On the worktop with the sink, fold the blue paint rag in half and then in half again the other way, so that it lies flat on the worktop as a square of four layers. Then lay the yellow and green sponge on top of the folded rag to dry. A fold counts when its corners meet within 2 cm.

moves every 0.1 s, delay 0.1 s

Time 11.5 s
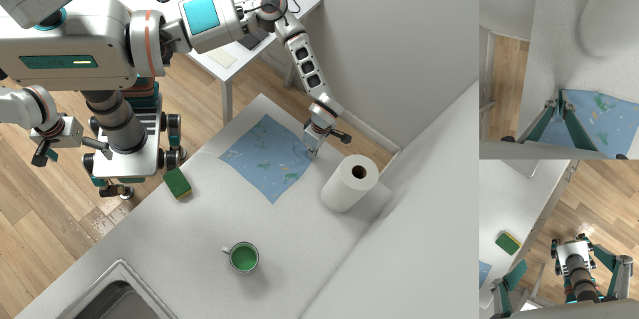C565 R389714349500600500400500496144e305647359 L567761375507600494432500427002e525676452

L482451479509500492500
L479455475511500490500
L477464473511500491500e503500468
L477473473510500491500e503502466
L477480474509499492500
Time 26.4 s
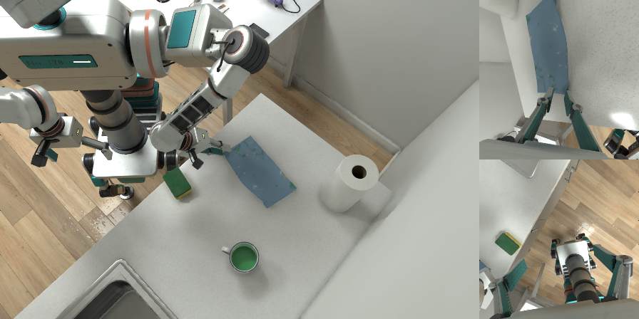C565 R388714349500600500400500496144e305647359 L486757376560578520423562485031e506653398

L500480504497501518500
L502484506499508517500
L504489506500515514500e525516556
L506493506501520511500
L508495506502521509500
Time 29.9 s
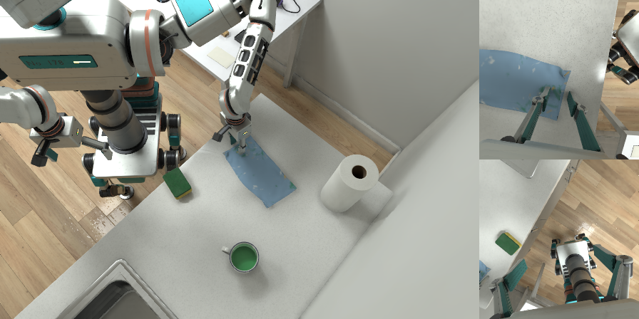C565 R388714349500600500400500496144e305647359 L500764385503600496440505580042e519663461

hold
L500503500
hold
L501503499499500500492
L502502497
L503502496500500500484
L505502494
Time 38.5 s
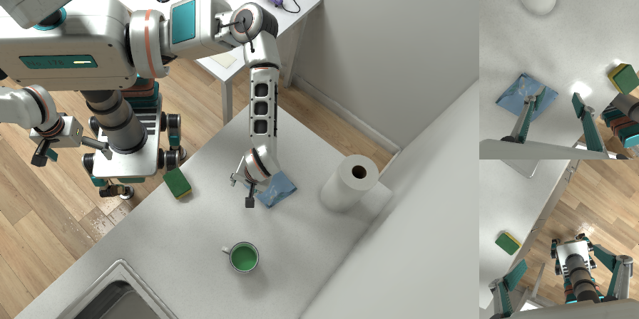C565 R388714349500600500400500496144e305647359 L504746339487599510407484533065e510650410

L446497511500475496506
L446497511499475496500
L446497511499475496506e487482503
L446498511499475496500e491488500
L446498511499475496506e492491497
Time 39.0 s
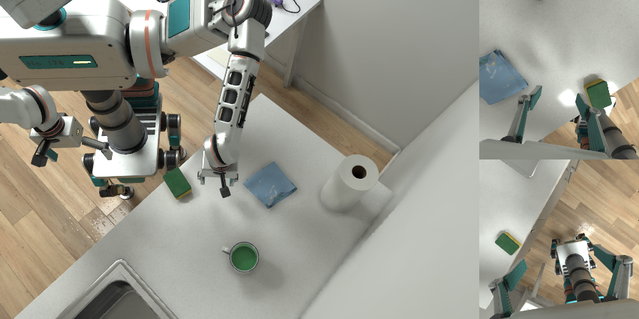C565 R388714349500600500400500496144e305647359 L479745344491600504400492495083e504641413

L446498511499475496500e494495494
L447497511499475496506e494498490
L447497511499475497500e495502486
L449497511499476497503e495504482
L455498509499479497500e496505481
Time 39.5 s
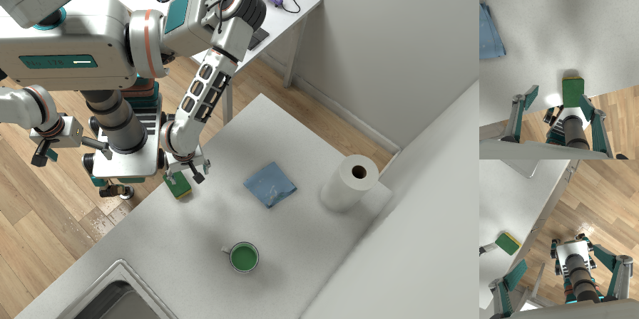C565 R388714349500600500400500496144e305647359 L457744349497600501408498461098e501639409

L464498507500483498500e496506482
L477499505500489499500e498505489
hold
L497500501500498501500
hold
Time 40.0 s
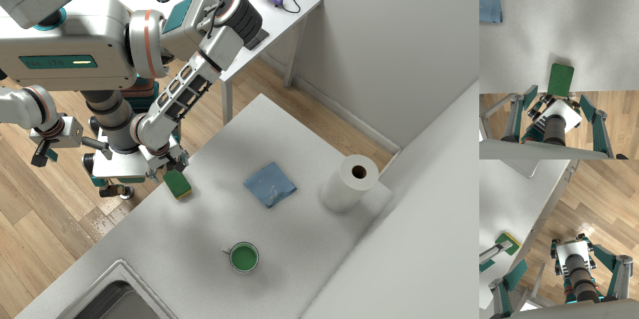C565 R388714349500600500400500496144e305647359 L446744351501600500417501444098e499640404

L500500500
hold
L501504499
L503512496
L505521493500499500500
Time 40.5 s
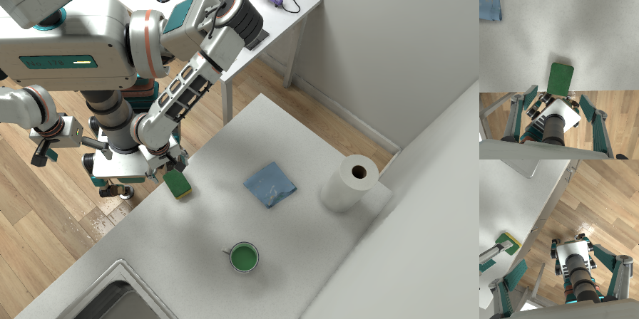C565 R388714349500600500400500496144e305647359 L446744351500600500417500444098e500641404

L506529490
L506533491e502516481
L504534494e507522482
L503530496e509523485
L501524498e506518488
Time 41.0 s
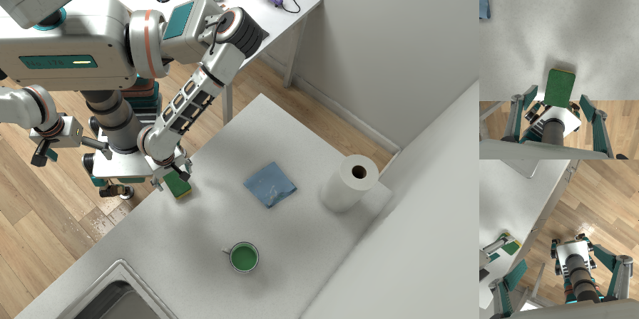C565 R388714349500600500400500496144e305647359 L448756348500600500418500443098e501648396

L500517499
hold
hold
hold
hold
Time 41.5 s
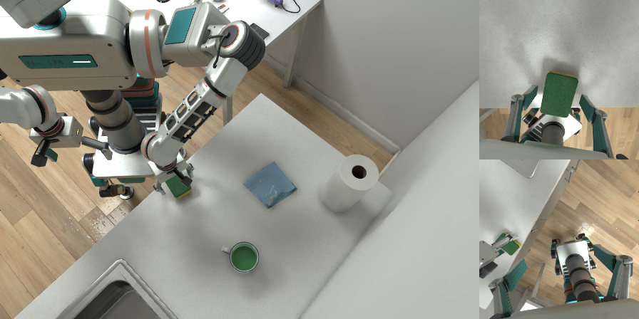C565 R388714349500600500400500496144e305647359 L448762347500600500418500443098e502651394

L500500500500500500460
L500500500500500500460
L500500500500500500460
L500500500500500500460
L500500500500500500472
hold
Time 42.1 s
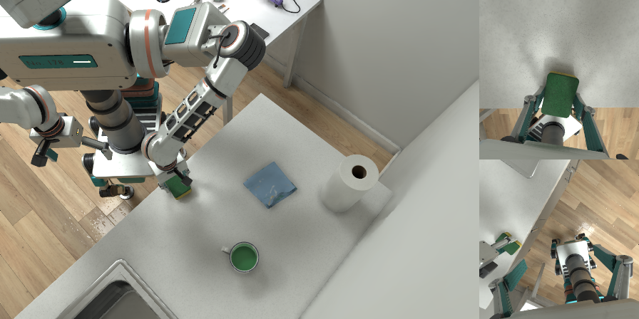C565 R388714349500600500400500496144e305647359 L448762348500600500418500443059e502651394

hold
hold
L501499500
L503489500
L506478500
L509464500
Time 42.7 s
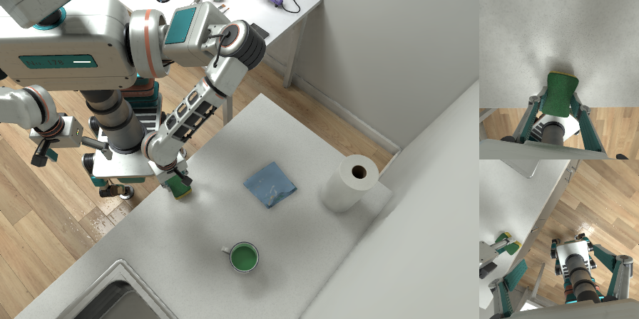C565 R388714349500600500400500496144e305647359 L448760347500600500418500443051e502650396

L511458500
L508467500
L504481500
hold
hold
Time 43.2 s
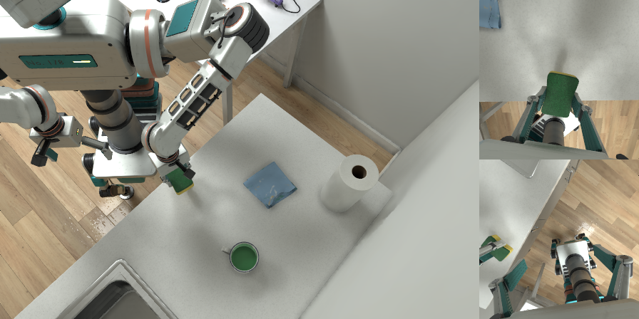C565 R388714349500600500400500496144e305647359 L451748348500600500418500443056e504646403

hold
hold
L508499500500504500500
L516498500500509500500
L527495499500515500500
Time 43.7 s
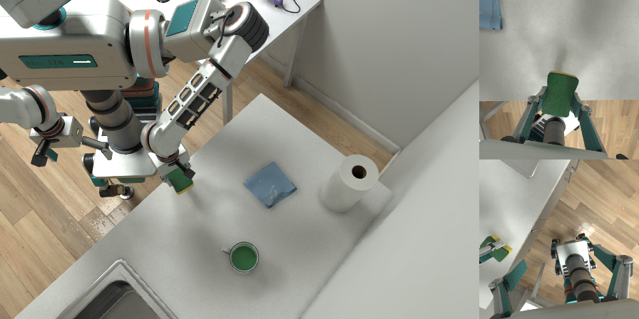C565 R388714349500600500400500496144e305647359 L453747347500600500416500445052e505646405

L534494500500519500500
L538492499500522500500e517511524
L540493500500523499500
L541493499500524499500
L541494500500524499500
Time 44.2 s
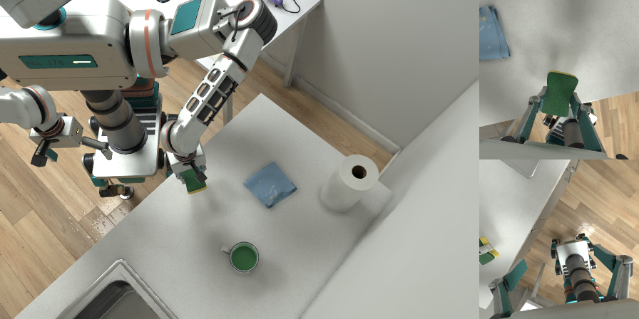C565 R388714349500600500400500496144e305647359 L467744347499600500404499471051e512651414

L540494499500525499500
L539495500500525499500
L539496499500525499500
L539497499500524499500
L541498500501524499500
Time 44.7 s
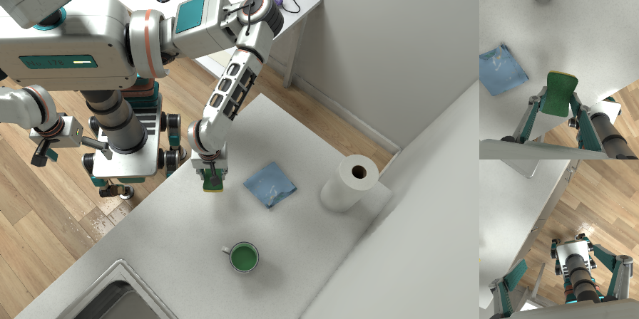C565 R388714349500600500400500496144e305647359 L484742346499600499400499506051e516654422

L543499500501524499500
L545501499500524499500
L545503499500525499500
L544504500500525499500
L543505500500525499500
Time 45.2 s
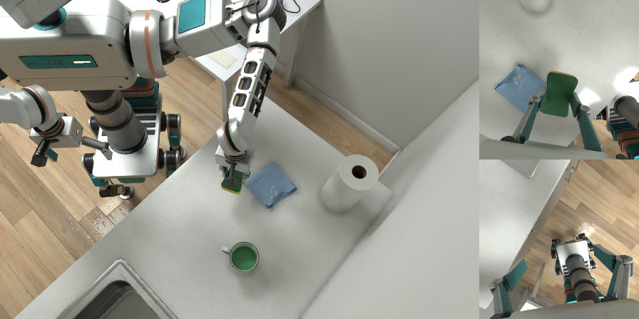C565 R388714349500600500400500496144e305647359 L500742346499600500407500537051e518656426

L542506500500524499500
L541507500500524499500e505510502
L540508500500524499500
L538509499500524500500
L534516497500520500500
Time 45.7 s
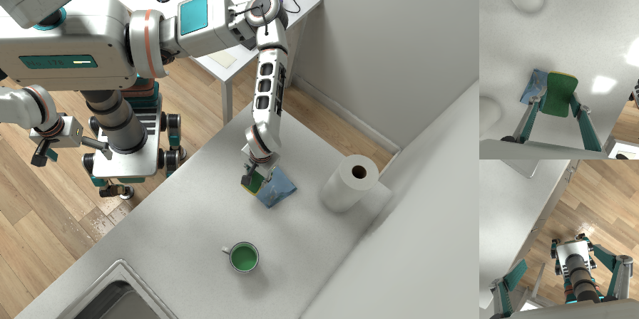C565 R389714349500600500400500496144e305647359 L519745346500600500428500569051e520661428

L529524494500514499500
L522531492500508499500
L515532491
L509529491
L506524492
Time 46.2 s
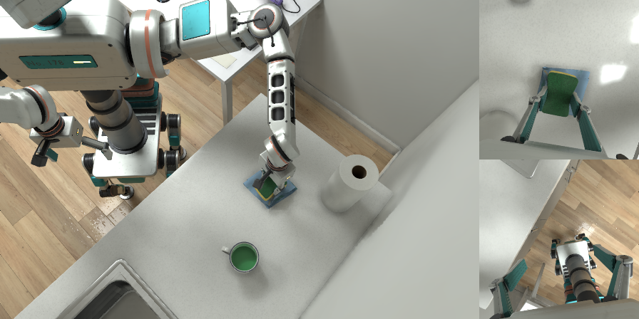C565 R389714349500600500400500496144e305647359 L529756343500600500440500580051e522666423

L504516494
hold
hold
hold
hold
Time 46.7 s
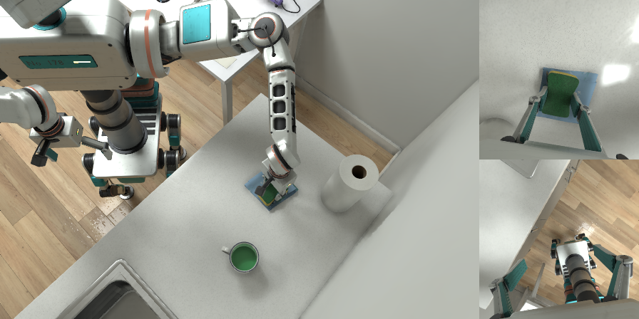C565 R388714349500600500400500496144e305647359 L530761341500600500440500580051e522668421

L501501500500500500535
hold
hold
L500500500
hold
hold
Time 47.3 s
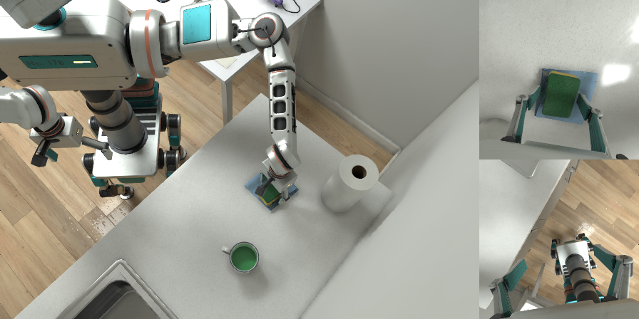C565 R389714349500600500400500496144e305647359 L530761341500600500440500580087e522668421

L500498500
L500490500
L500478500
L497462502
L493452507500500500524
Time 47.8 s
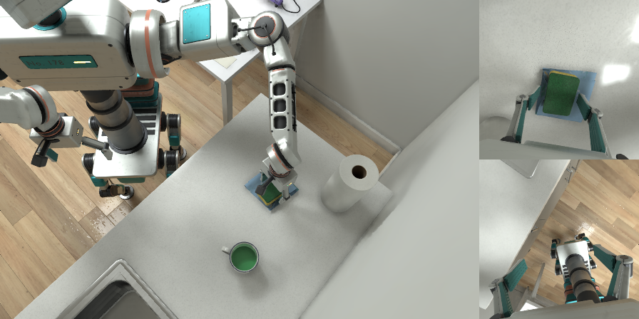C565 R389714349500600500400500496144e305647359 L530758341500600500440500580087e521667421

L483452517
L474458528501500500540e497483533
L466466536501500500540e497485539
L464472538501500500532
L467478534
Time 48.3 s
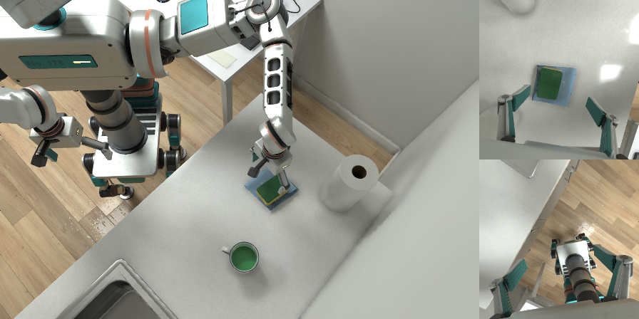C565 R388714349500600500400500496144e305647359 L523740349500600499440501580131e520659432

L473484528
L483491518
hold
L497499504
hold
